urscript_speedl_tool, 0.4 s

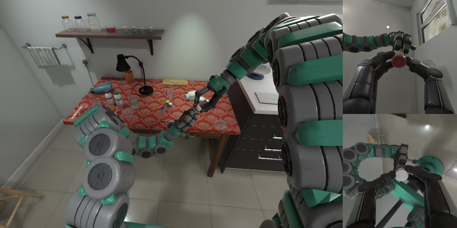R 118 403 497, -63 76 -15, 76 64 11, 18, tips 0 -16 144, 12 18 146, -12 21 148. L 96 434 492, 63 -76 16, 1 21 98, 17, tips 0 17 144, 12 -18 146, -12 -15 147. Camera 738, 0 67 74, 100 0 0

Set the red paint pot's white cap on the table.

speedl(in_tool([-0.025, -0.059, -0.060, -0.30, -0.02, -0.40]), a=5) # right
rq_move(248) # right
set_thumb([0.000, 0.003, -0.005]) # right
set_index([0.000, -0.003, -0.003]) # right
set_middle([0.000, -0.003, -0.003]) # right
speedl(in_tool([-0.036, -0.035, 0.064, 0.13, -0.25, -0.39]), a=5) # left
rq_move(250) # left
set_thumb([0.000, 0.000, 0.000]) # left
set_index([0.000, 0.000, 0.000]) # left
set_middle([0.000, 0.000, 0.000]) # left
